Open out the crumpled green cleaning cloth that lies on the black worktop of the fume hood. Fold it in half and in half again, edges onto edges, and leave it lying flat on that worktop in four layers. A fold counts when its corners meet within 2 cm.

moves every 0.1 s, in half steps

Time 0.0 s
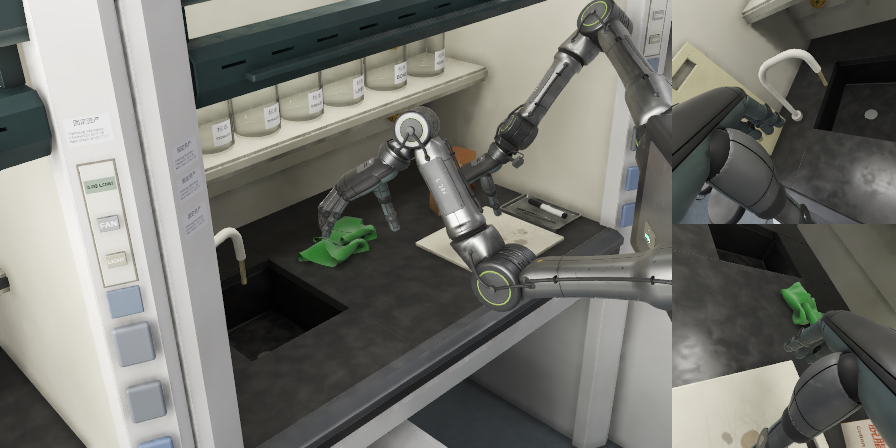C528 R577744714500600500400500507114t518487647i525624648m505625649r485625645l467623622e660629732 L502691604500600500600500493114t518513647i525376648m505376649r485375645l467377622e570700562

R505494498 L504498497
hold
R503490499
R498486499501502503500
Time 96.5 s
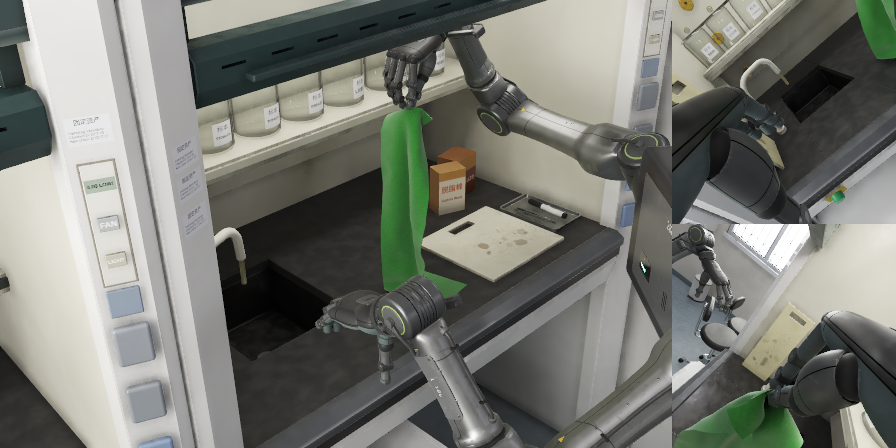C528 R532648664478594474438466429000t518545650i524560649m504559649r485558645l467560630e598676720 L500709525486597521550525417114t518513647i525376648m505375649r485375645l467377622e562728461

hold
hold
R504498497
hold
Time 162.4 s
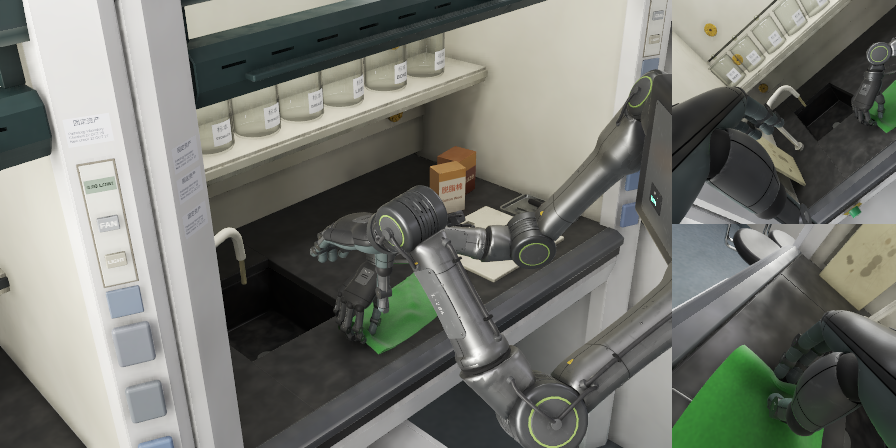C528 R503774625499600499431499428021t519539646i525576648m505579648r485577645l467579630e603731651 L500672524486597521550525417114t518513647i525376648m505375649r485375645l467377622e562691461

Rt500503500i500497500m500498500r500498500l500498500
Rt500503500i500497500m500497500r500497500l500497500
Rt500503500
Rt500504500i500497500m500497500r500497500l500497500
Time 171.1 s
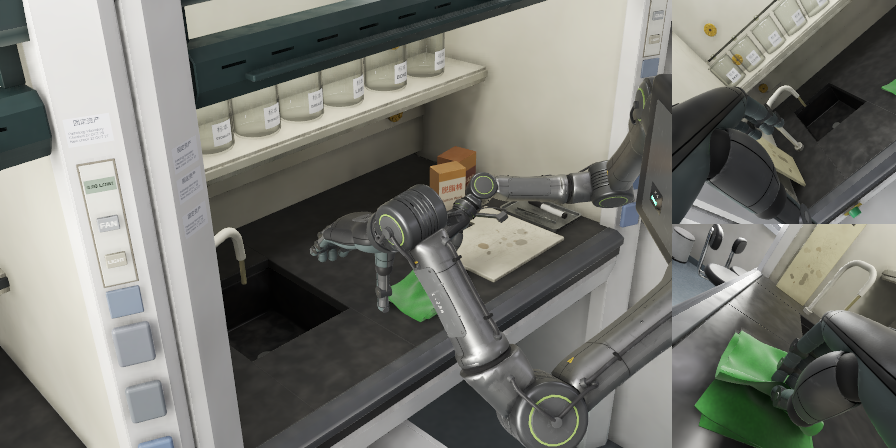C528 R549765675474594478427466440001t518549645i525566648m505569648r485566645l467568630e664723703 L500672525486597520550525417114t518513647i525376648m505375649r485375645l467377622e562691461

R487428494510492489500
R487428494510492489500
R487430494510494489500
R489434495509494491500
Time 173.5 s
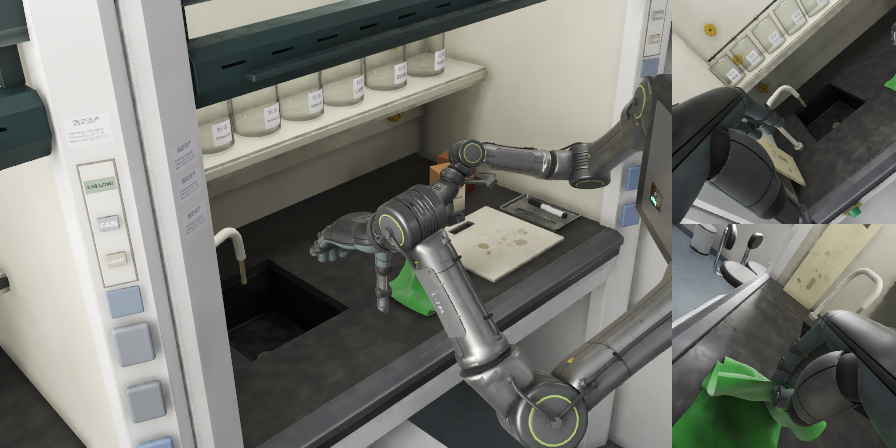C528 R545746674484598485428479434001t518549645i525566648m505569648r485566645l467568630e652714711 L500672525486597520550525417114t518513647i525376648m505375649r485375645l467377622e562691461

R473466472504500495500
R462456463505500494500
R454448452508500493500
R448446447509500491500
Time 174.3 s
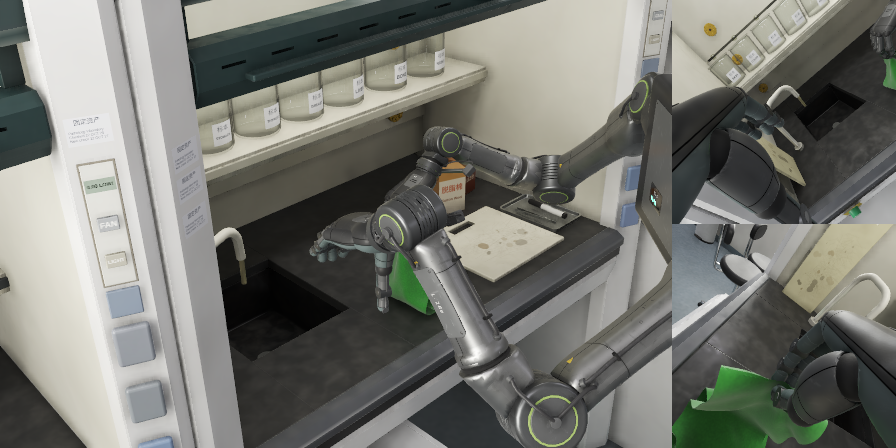C528 R531733660492599492427489432001t518549645i525566648m505569648r485566645l467568630e626718700 L500672525486597520550525417114t518513647i525376648m505375649r485375645l467377622e562691461

R448500445504500497500
R451514449
R457524456
R464530463
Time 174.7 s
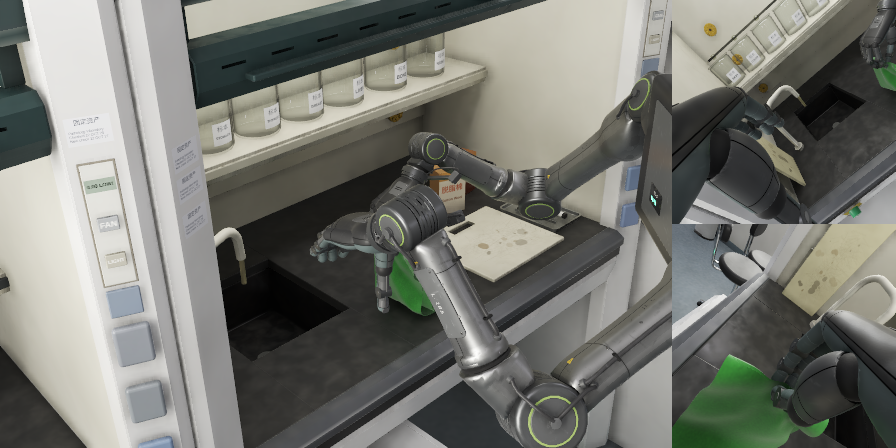C528 R522735652494600494427491432001t518549645i525566648m505569648r485566645l467568630e616722688 L500672525486597520550525417114t518513647i525376648m505375649r485375645l467377622e562691461

R482530481
R504528497
R525522518499500502500
R541518535498500504500
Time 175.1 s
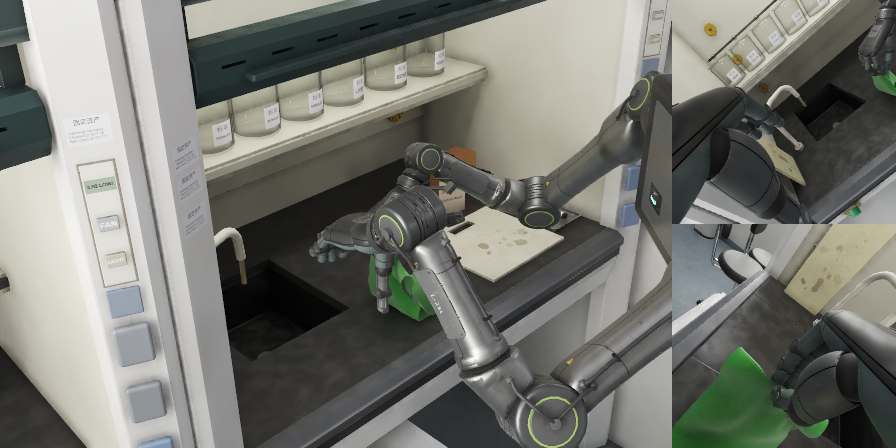C528 R521740650494600494427491432001t518549645i525566648m505569648r485566645l467568630e616725685 L500672525486597521550525417114t518513647i525376648m505375649r485375645l467377622e562691461

R552514549495500506500
R559512554495500506500
R560512557492500507500
R561514555492500507500
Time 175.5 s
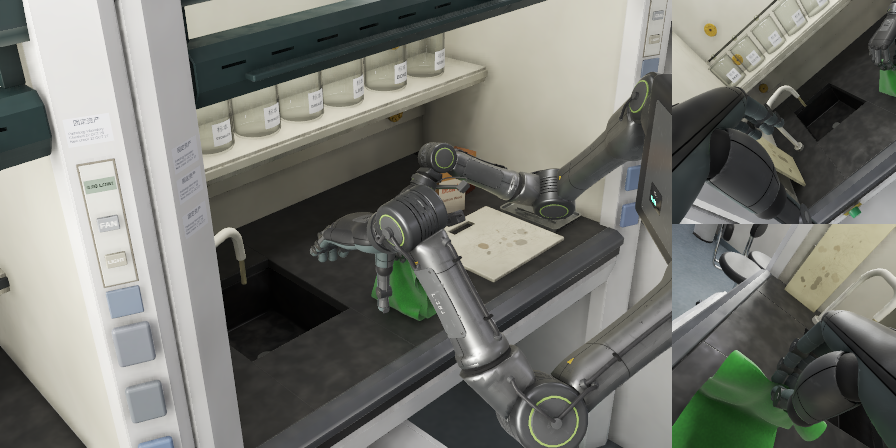C528 R529742658490599491427487432001t518549645i525566648m505569648r485566645l467568630e628723694 L500672525486597521550525417114t518513647i525376648m505375649r485375645l467377622e562691461

R558518551492500507500
R554524550495500506500
R550528545495500506500
R545528541496500505500
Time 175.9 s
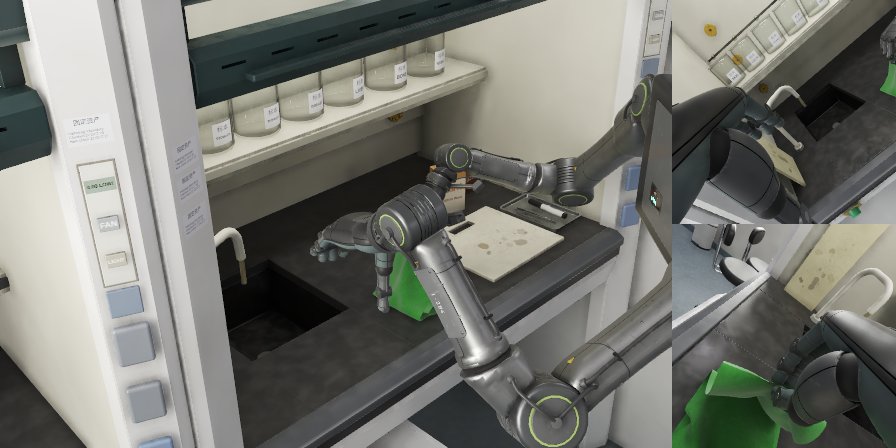C528 R538746666486598488428482433001t518549645i525566648m505569648r485566645l467568630e641720703 L500672525486597521550525417114t518513647i525376648m505375649r485375645l467377622e562691461

R536524532
R527518523496500503500
hold
hold
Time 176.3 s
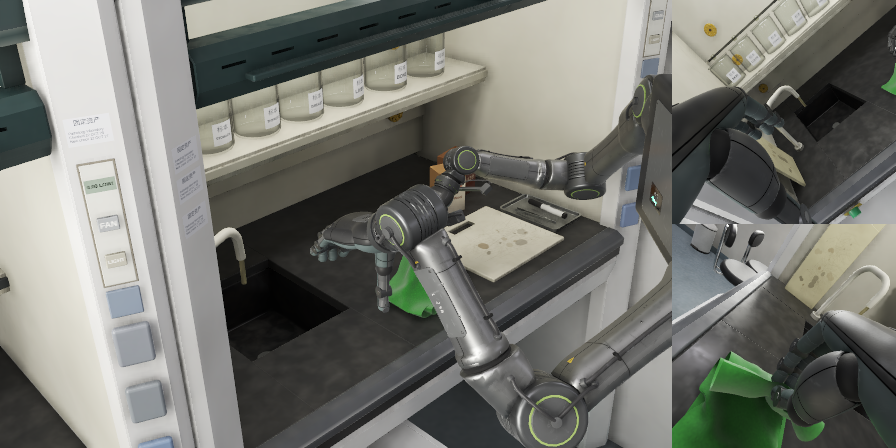C528 R542749671485598485429479433001t518549645i525566648m505569648r485566645l467568630e649719707 L500672525486597521550525417114t518513647i525376648m505375649r485375645l467377622e562691461

hold
R503498499
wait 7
R503498499
R507502503
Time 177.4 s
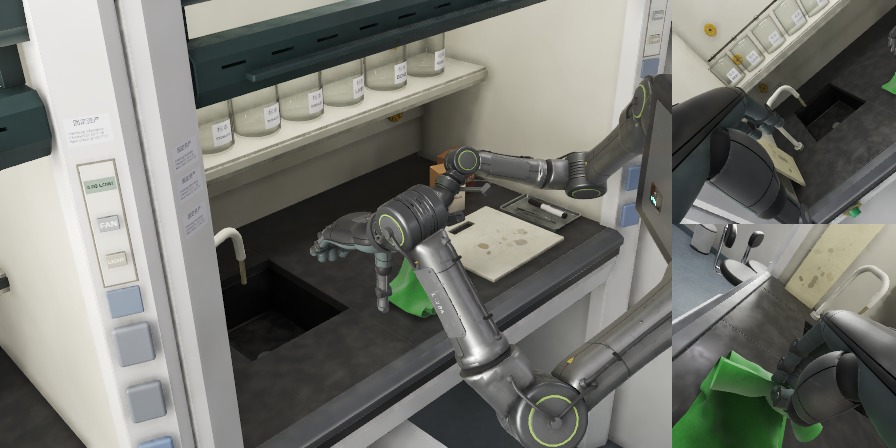C528 R542749671485598485429479433001t518549645i525566648m505569648r485566645l467568630e649719707 L500672525486597520550525417114t518513647i525376648m505375649r485375645l467377622e562691461

R514510509498502504500
R523522517495502506500
R529534522494504508500
R531542528491504509500
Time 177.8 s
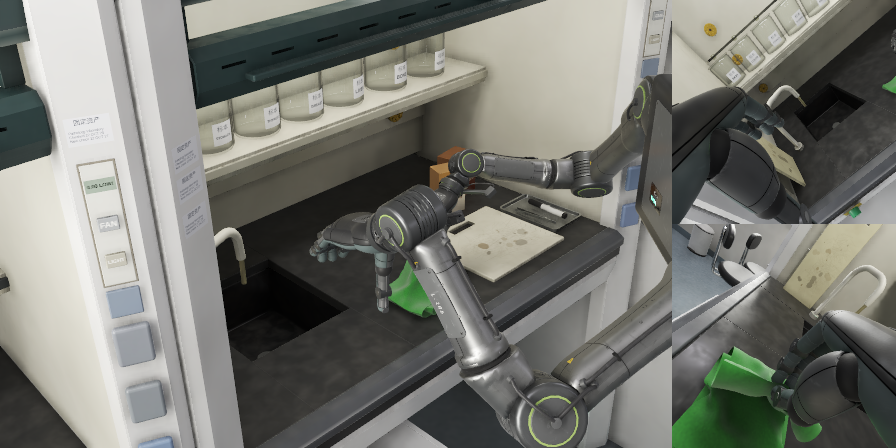C528 R545752674482597483429476434001t518549645i525566648m505569648r485566645l467568630e654718708 L500672525486597521550525417114t518513647i525376648m505375649r485375645l467377622e562691461

R532548526490504511500
R528550524490504511500
R526550521493504510500
R521548516494504508500
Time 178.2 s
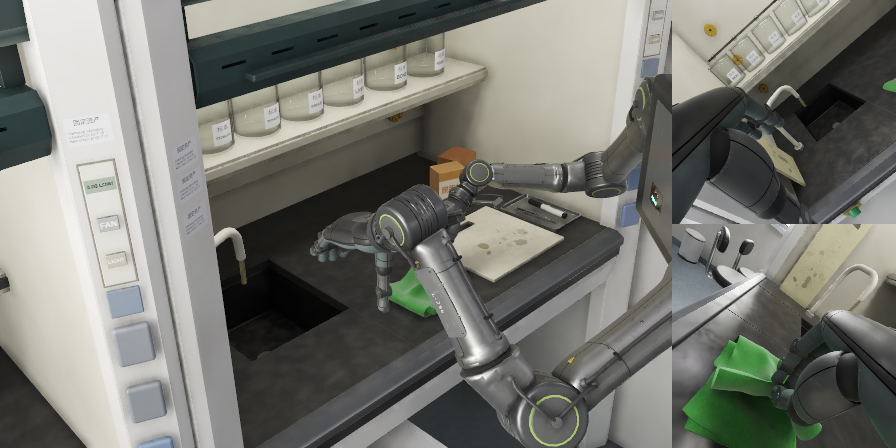C528 R549760678476595479429468437001t518549645i525566648m505569648r485566645l467568630e662719707 L500672525486597521550525417114t518513647i525376648m505375649r485375645l467377622e562691461

R518546513495502506500
R515542509495502506500
R513536506496502505500
R511530505
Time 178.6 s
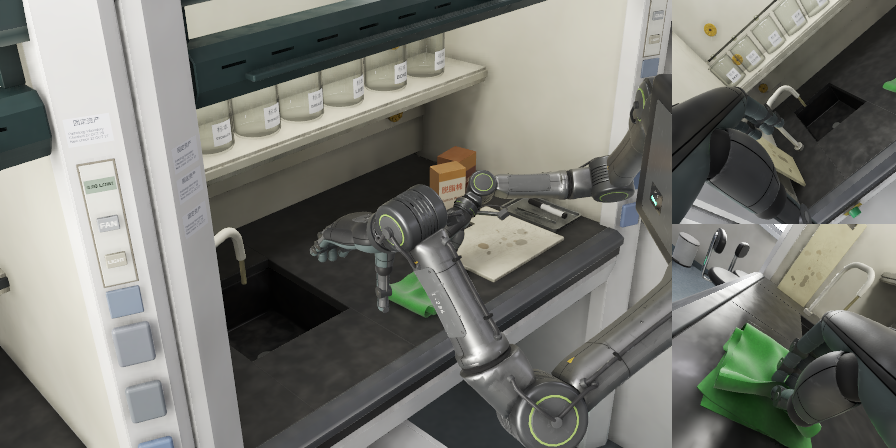C528 R551768680473593476429464439001t518549645i525566648m505569648r485566645l467568630e666721705 L500672525486597520550525417114t518513647i525376648m505375649r485375645l467377622e562691461

R507520503499502502500
R504510500499502502500
hold
hold
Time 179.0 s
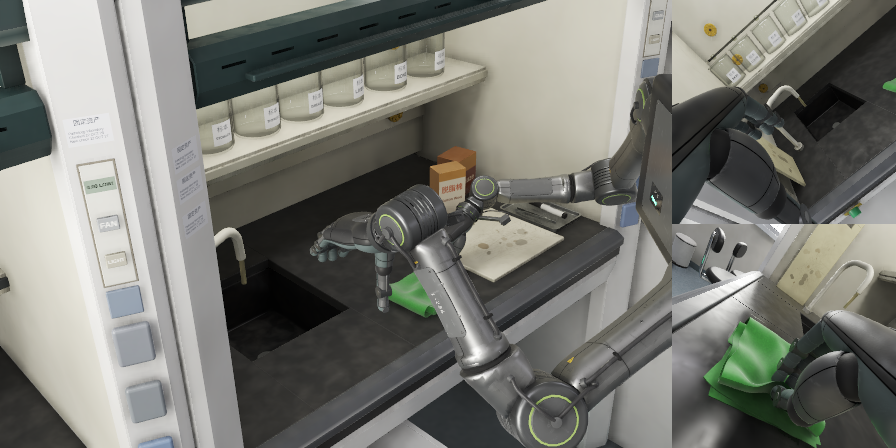C528 R552771680471593476429462441001t518549645i525566648m505569648r485566645l467568630e667722704 L500672525486597520550525417114t518513647i525376648m505375649r485375645l467377622e562691461

R501498498
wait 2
R499486497
R497474496
R492454494
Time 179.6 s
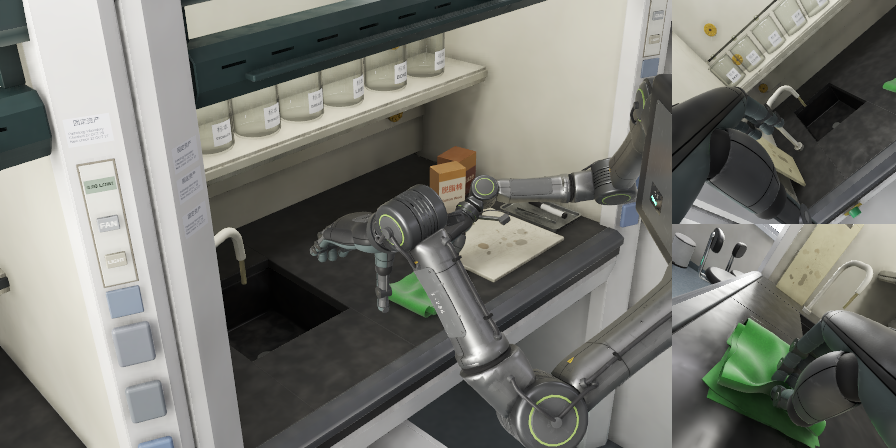C528 R551769680471593476429462441001t518549645i525566648m505569648r485566645l467568630e666722704 L500672525486597520550525417114t518513647i525376648m505375649r485375645l467377622e562691461

R489440490
R487434490
R489438490
R495462496
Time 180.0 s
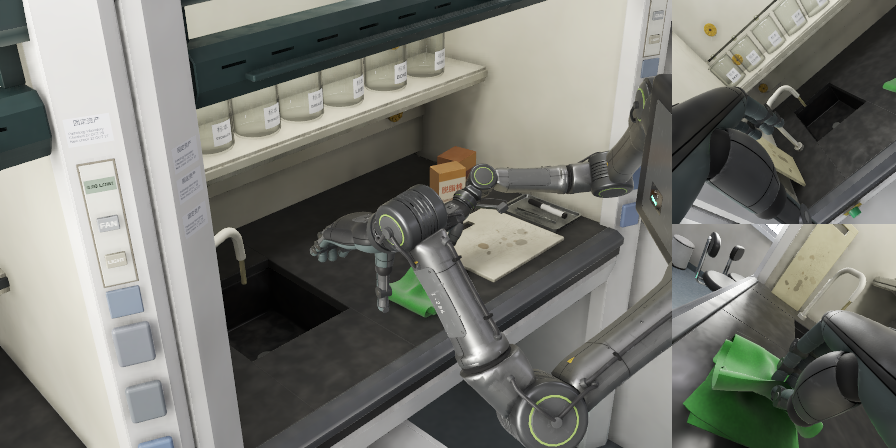C528 R549760679471593476429463441001t518549645i525566648m505569648r485566645l467568630e665718708 L500672525486597520550525417114t518513647i525376648m505375649r485375645l467377622e562691461

R503488504
R511514510
R516530514
R516538512
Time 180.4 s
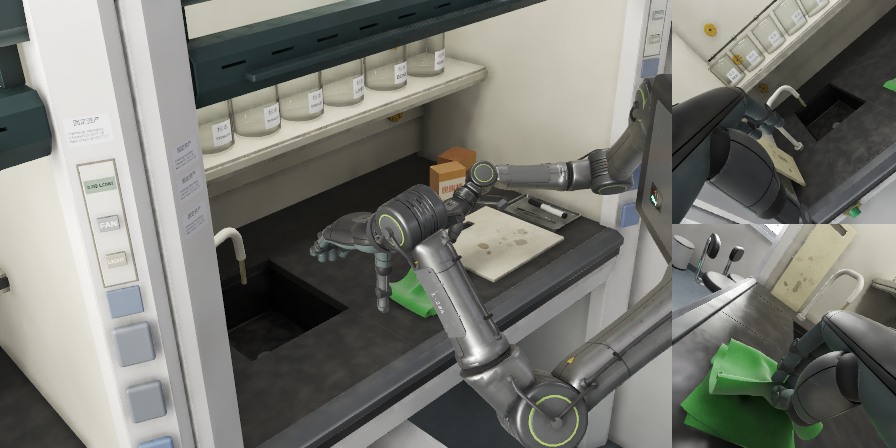C528 R550760680471593476429462441001t518549645i525566648m505569648r485566645l467568630e666718709 L500672525486597521550525417114t518513647i525376648m505375649r485375645l467377622e562691461

R516540512
R514538509
R512538508
R509532504
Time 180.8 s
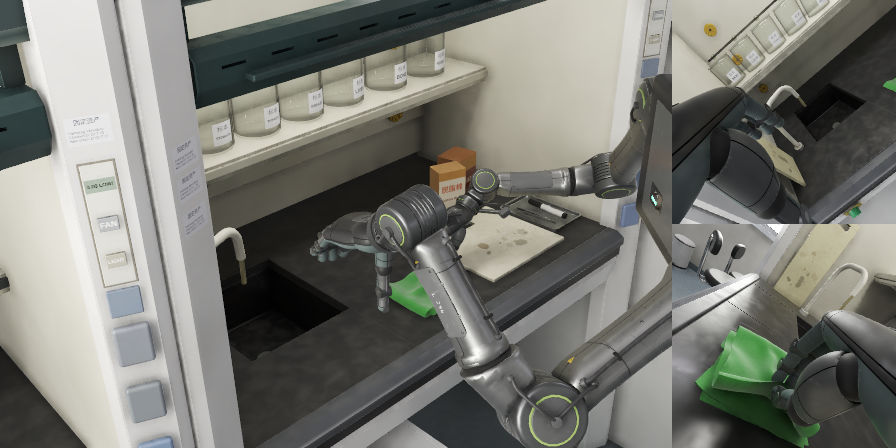C528 R552767682471593476429462441001t518549645i525566648m505569648r485566645l467568630e667720707 L500672525486597520550525417114t518513647i525376648m505375649r485375645l467377622e562691461

R507526503
hold
R503506499
hold
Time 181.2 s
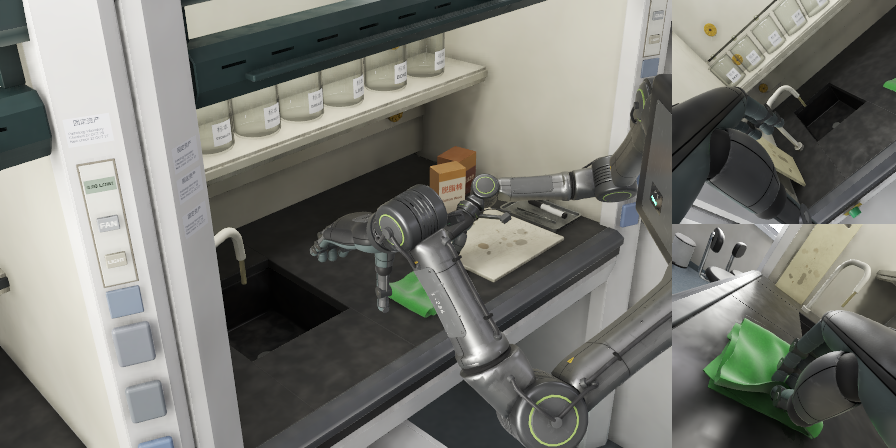C528 R553771683471593475429462441001t518549645i525566648m505569648r485566645l467568630e667721705 L500672525486597520550525417114t518513647i525376648m505375649r485375645l467377622e562691461

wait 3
R503498499
hold
Rt500500501i500500501m500499500r500501500l500501500
R504496502t500494502i500504501m499502501r500505500l500505500
Rt499489502i500508501m499505501r500509500l500508500
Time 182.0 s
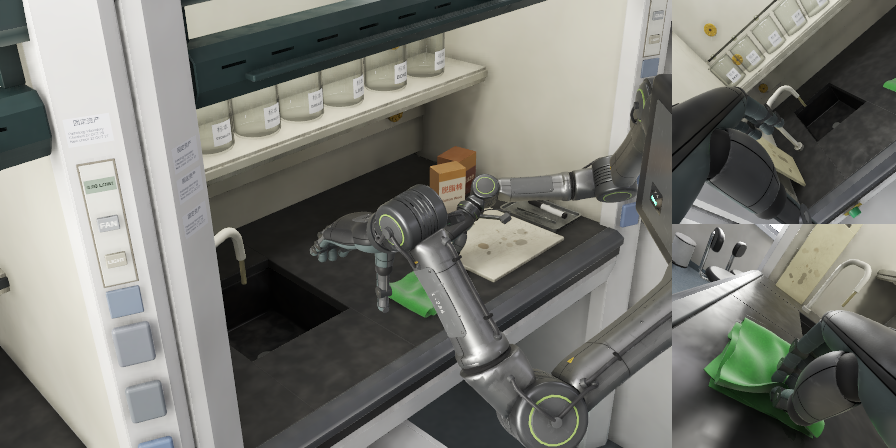C528 R553771683471593476429462441005t518546647i525568649m505570648r485568645l467570630e667721705 L500672525486597520550525417114t518513647i525376648m505375649r485375645l467377622e562691461

Rt500489502r500509500l500508500
Rl500506500
R503498499
Rt500499500l500501500
Rt500499500i500501500m500501500l500501500
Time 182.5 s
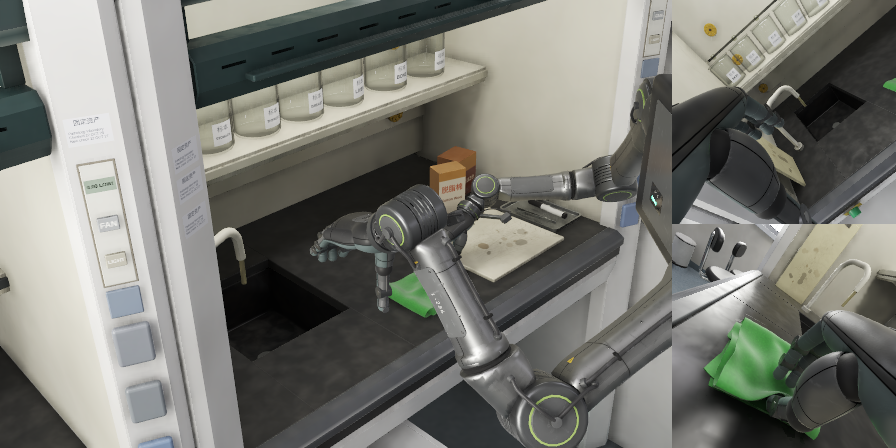C528 R553771683471593476429462441019t518537648i525574649m504574649r485576645l467578630e667721705 L500672525486597520550525417114t518513647i525376648m505375649r485375645l467377622e562691461

Rt500496500i500504500m500504500r500503500l500503500
R503498499
hold
R504496500l500501500
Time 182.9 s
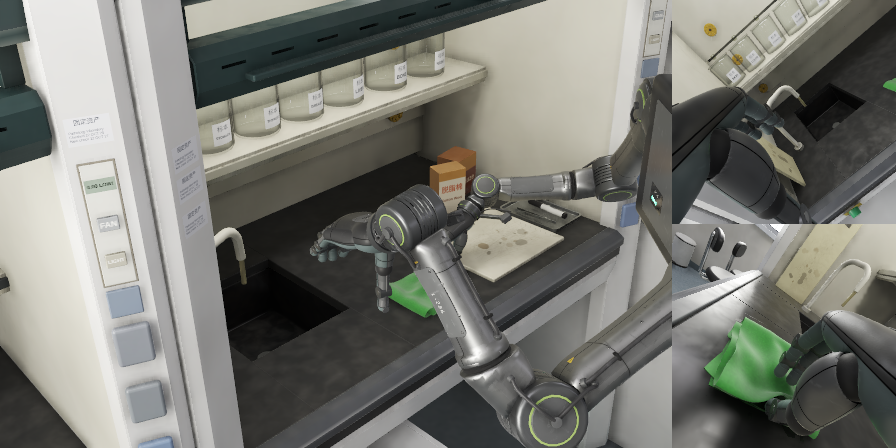C528 R553771683471593476429462441027t518533648i525578649m504578649r485579645l467581630e668721705 L500672525486597520550525417114t518513647i525376648m505375649r485375645l467377622e562691461

Rt500497500i500503500m500503500r500504500l500504500
R506494501t500499500i500501500m500501500r500501500l500502500
R511490505t500496500i500504500m500504500r500504500l500504500
R517486510t500499500i500501500m500501500r500501500l500501500
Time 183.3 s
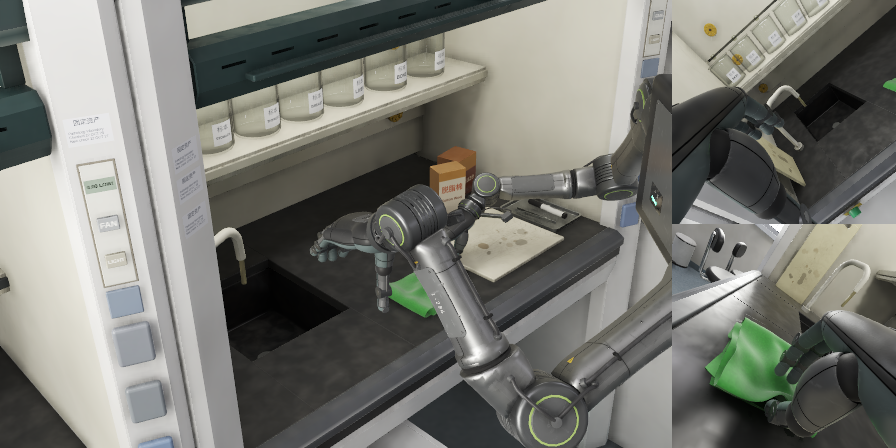C528 R554770684471593476429462441032t518531648i525581649m504581649r485582645l467584630e668720706 L500672525486597520550525417114t518513647i525376648m505375649r485375645l467377622e562691461

R520478514503500499500t500495500i500504500m500504500r500504500l500504500
R521470512504500497500t500499500i500501500m500501500r500501500l500501500
R516456508508500493500t500496500i500504500m500504500r500504500l500504500
R512444499510500487500t500499500i500501500m500501500r500501500l500501500
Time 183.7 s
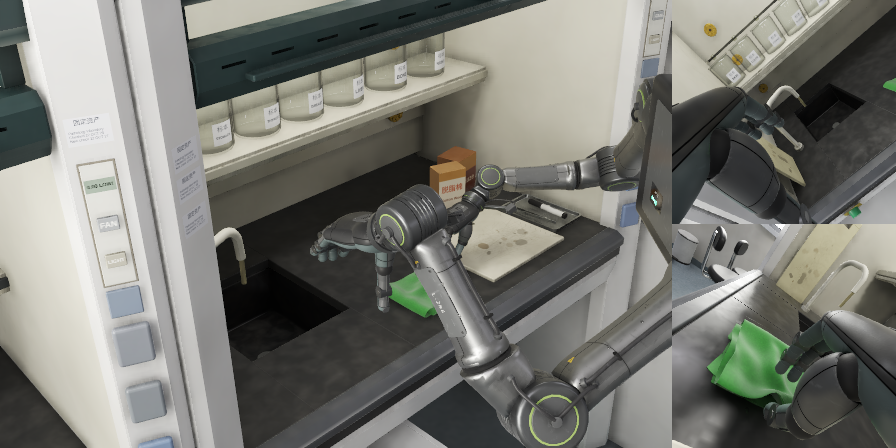C528 R557765686474594478428466440038t518528648i525584649m504584649r485585645l467587630e671716710 L500672525486597520550525417114t518513647i525376648m505375649r485375645l467377622e562691461

R508444484512500484500t500496500i500504500m500504500r500504499l500504500
R504454469515500483500t500499500i500501500m500501500r500501499l500501500
R501470452514500484500t500496500i500504500m501504500r500504500l500504500
R497484439513500486500t500499500i500501500m501501500r500501500l500501500
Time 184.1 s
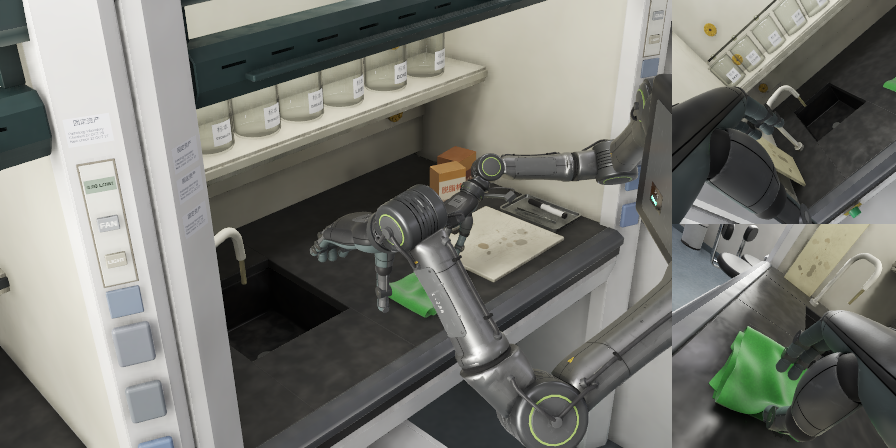C528 R558759681482597486425477438044t518525648i525587649m505587649r485588645l467590630e669713713 L500672525486597520550525417114t518513647i525376648m505375649r485375645l467377622e562691461

R497492430511500485500t500496500i500504500m500504500r500504500l500504500
R496496428511500485500t500499500i500501500m500501500r500501500l500501500
R496498428510500487500t500495500i500504500m500504500r500504500l500504500
R496498428510500487500t500499500i500501500m500501500r500501500l500501500
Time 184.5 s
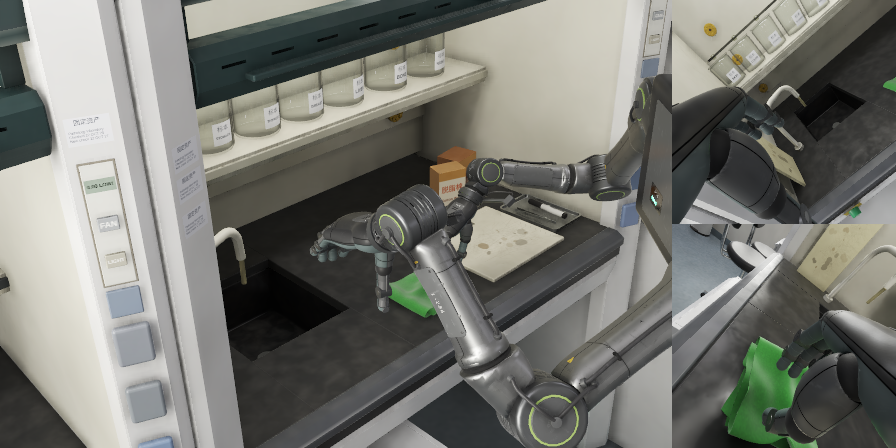C528 R557759670490599492424487437051t517522648i525590649m505590649r485591645l467593630e664720706 L500672525486597520550525417114t518513647i525376648m505375649r485375645l467377622e562691462

R496498428510500487500t500496500i500504500m500504500r500504500l500504500
R495496429510500487500t500494500i500506500m500506500r500506500l500506500
R497498441510500489500t500490500i500509500m500509500r500509500l500509500
R499498455506500492500t500489500i500511500m500511500r500511500l501507500
